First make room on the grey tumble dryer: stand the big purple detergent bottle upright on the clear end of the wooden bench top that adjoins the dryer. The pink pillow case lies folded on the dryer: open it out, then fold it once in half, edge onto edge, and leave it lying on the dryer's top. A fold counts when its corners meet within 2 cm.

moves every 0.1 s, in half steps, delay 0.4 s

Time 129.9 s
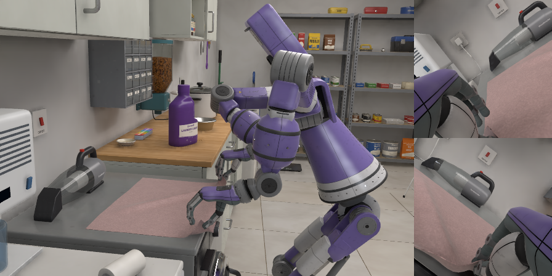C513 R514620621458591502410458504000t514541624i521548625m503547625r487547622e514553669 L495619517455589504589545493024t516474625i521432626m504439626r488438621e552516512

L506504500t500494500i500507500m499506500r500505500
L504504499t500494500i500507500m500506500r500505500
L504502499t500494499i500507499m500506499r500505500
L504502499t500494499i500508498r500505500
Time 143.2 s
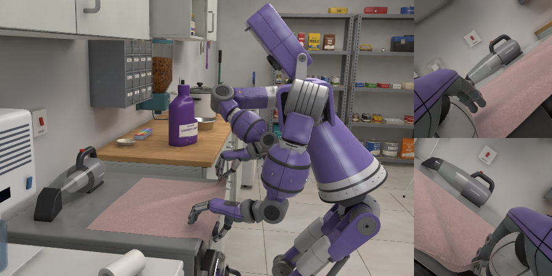C513 R514620621458591502410458504000t514541624i521548625m503547625r487547622e514553669 L500629529446582519577558473067t515495624i521412625m504412626r487411622e560534503

hold
L500500500
hold
L501500503
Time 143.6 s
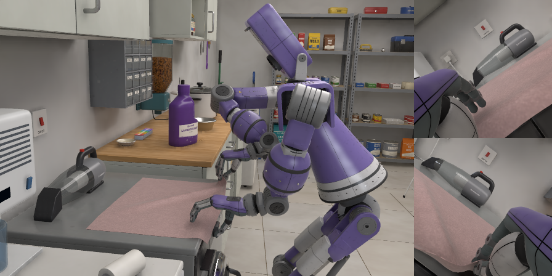C513 R514620621458591502410458504000t514541624i521548625m503547625r487547622e514553669 L500630535443582510581557487067t515495624i521412625m504412626r487411622e561537502

L500502519
L496504535
L492502535
L488500528
L488496511
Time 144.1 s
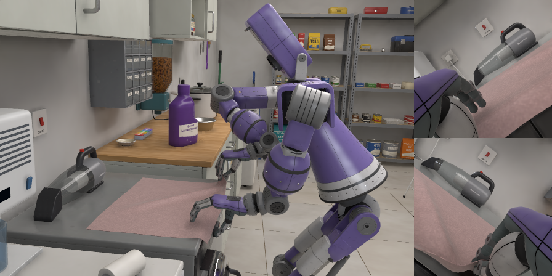C513 R514620621458591502410458504000t514541624i521548625m503547625r487547622e514553669 L500630536443582509581557488067t515495624i521412625m504412626r487411622e561537502

L489492494
L491488482
L493484478
L495482477
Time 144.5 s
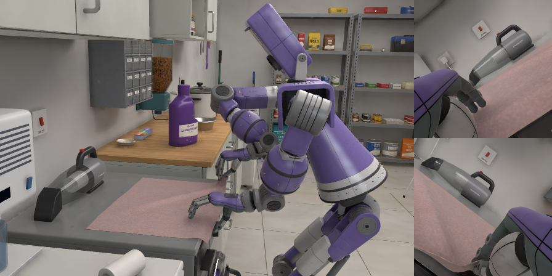C513 R514620621458591502410458504000t514541624i521548625m503547625r487547622e514553669 L498630543443582509581557488067t515495624i521412625m504412626r487411622e561541501

L497482478
L497482478
L495480477
L493482478
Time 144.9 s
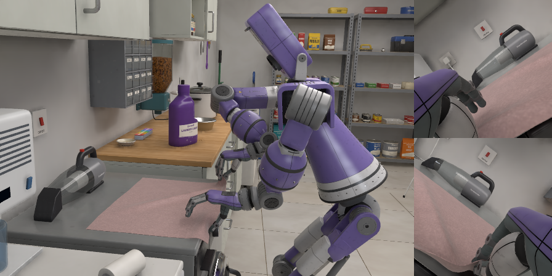C513 R514620621458591502410458504000t514541624i521548625m503547625r487547622e514553669 L497627539443582509581557488068t515495624i521412625m504412626r487411622e561537502

L491482478
L489484477
L486486478
L484490480
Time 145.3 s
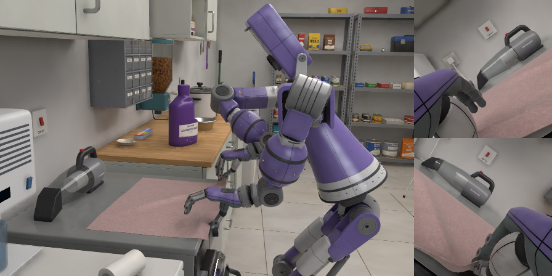C513 R514620621458591502410458504000t514541624i521548625m503547625r487547622e514553669 L496623534443582509581557488068t515495624i521412625m504412626r487411622e561531503

L486496480
L488498479
L487498476
L490500480
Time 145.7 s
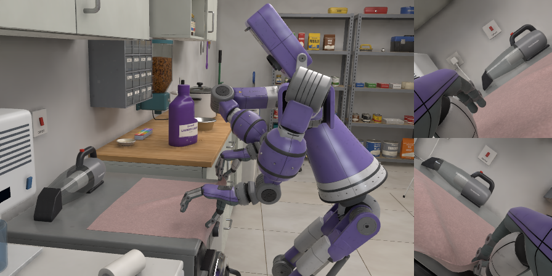C513 R514620621458591502410458504000t514541624i521548625m503547625r487547622e514553669 L493620530443582509581557487068t515495624i521412625m504412626r487411622e561527505

L493500485
L496500492
L497500497
hold
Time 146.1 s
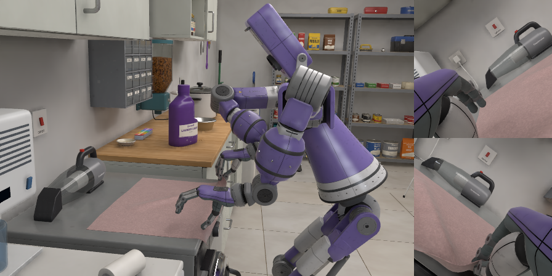C513 R514620621458591502410458504000t514541624i521548625m503547625r487547622e514553669 L490619525443582509581557487068t515495624i521412625m504412626r487411622e561526505

L500500500
hold
hold
L516490508499500496500t500502500i500497500m500497500r500498500e494476511
R498498499 L530480517498500493500t500506500i500494500m500493500r500494500
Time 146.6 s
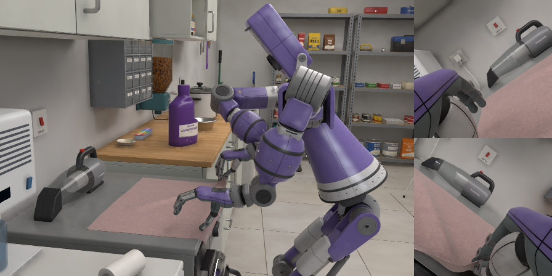C513 R514620621458591502410458504000t514541624i521548625m503547625r487547622e514553669 L489619523443582509581557488068t515495624i521412625m504412626r487411622e561526505

R487480500499500496500e499492527 L538482526498500493500m500494500
R477460500499498491500e499476552 L538494532498500493500
R468452500499498489500e501456551 L531504540500500494500
R467452497500498487500e505446542 L522510546500502494500
R465454492500498487500 L518512546
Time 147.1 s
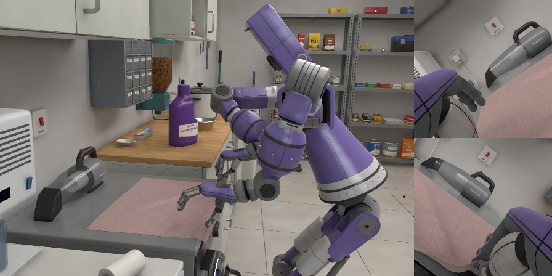C513 R513620621458591502409458504000t514541624i521548625m503547625r487547622e514553669 L494617526446584508583555487076t515498625i521408625m504408626r487407622e560522507

R461454491498498487500 L513512547499500497500
R461456491499496485500 L507506530501500498500
R459458490499496485500
R457462489499496485500e508488532
